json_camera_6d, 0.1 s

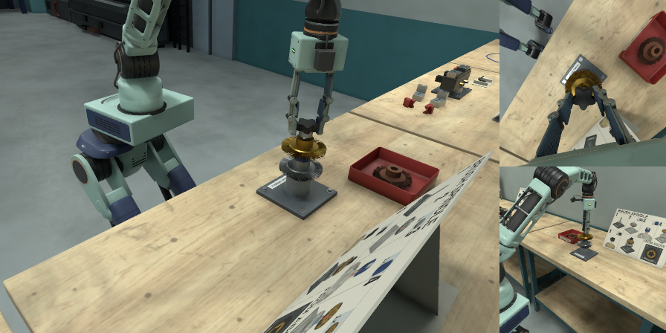R 121 -91 776, -6 86 51, 98 -4 18, 47. Base. Camera 497, 6 -86 -51
{"arm": {"position": [0.121, -0.091, 0.776], "rotation": [-0.179, -0.514, 0.839, 0.982, -0.041, 0.184], "gripper": 0.047}, "base": [0.000, 0.000, 0.000]}

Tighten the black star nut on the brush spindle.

{"arm": {"position": [0.121, -0.091, 0.775], "rotation": [0.286, -0.476, 0.831, 0.957, 0.190, -0.221], "gripper": 0.037}, "base": [0.000, 0.000, 0.000]}
